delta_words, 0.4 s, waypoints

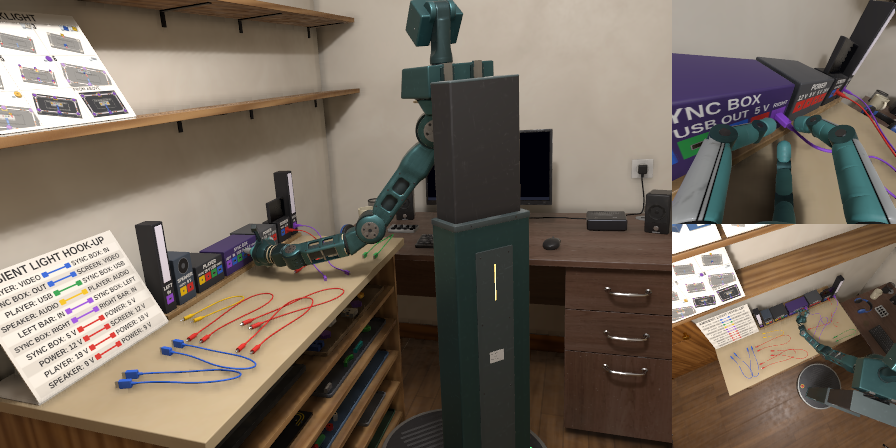R -318 548 1873, -32 19 93, 93 23 27, 26, tips 0 -20 152, 19 11 154, -19 11 154. Base. Camera 1426, -2 25 97, 100 9 0

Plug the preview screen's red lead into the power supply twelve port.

R right 3 up 1 away 13 tipnear 1 ccw 3 tipleft 3 close 6t500501500i498498498m504498499 B500500500
